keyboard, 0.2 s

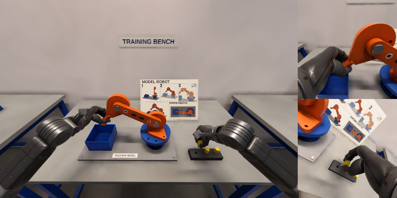R 246 460 323, 0 100 0, 0 0 100, 11, tips 15 34 124, 24 60 125, 7 61 126, -10 42 56, -22 42 51. L -206 376 407, 55 74 40, 31 26 -91, 15, tips 15 -34 124, 22 -62 125, 4 -66 125, -12 -72 121, -29 -63 109. Base. Head 0 29. Camera 1368, 0 54 84, 100 0 0

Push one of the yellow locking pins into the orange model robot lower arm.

R> a11 r7 s1 i1 q4 l1 x11 L> x15
